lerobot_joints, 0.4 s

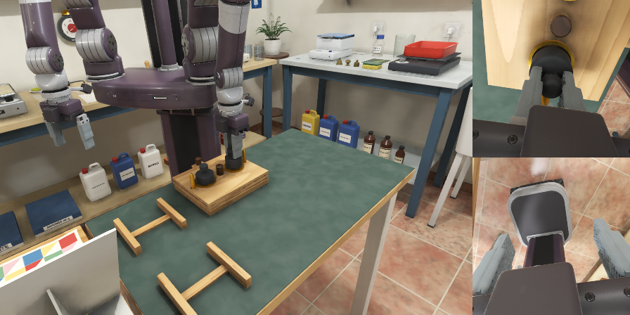R joints -14 11 33 119 0 17 14, 328 -121 160, 0 0 -100, 0 -100 0, 94. L joints 44 24 33 141 0 -18 -76, 180 304 96, 0 0 -100, -53 -85 0, 23. Torso joints 763. Base. Camera 904 550 490, -83 -28 -48, -29 96 -5
{"right_j1.pos": -14.1, "right_j2.pos": 10.7, "right_j3.pos": 33.2, "right_j4.pos": 119.4, "right_j5.pos": 0.0, "right_j6.pos": 16.8, "right_j7.pos": 14.1, "right_grip.pos": 100, "left_j1.pos": 43.6, "left_j2.pos": 24.3, "left_j3.pos": 33.1, "left_j4.pos": 140.9, "left_j5.pos": 0.5, "left_j6.pos": -18.3, "left_j7.pos": -76.3, "left_grip.pos": 24, "t1.pos": 763.3, "forward.pos": 0.0, "left.pos": 0.0, "turn_left.pos": 0.0}

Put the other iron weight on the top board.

{"right_j1.pos": -14.1, "right_j2.pos": 11.9, "right_j3.pos": 30.2, "right_j4.pos": 121.3, "right_j5.pos": 0.0, "right_j6.pos": 16.7, "right_j7.pos": 14.0, "right_grip.pos": 100, "left_j1.pos": 43.7, "left_j2.pos": 21.0, "left_j3.pos": 37.2, "left_j4.pos": 138.7, "left_j5.pos": 0.5, "left_j6.pos": -16.9, "left_j7.pos": -76.5, "left_grip.pos": 14, "t1.pos": 759.8, "forward.pos": 0.0, "left.pos": -0.1, "turn_left.pos": 0.0}
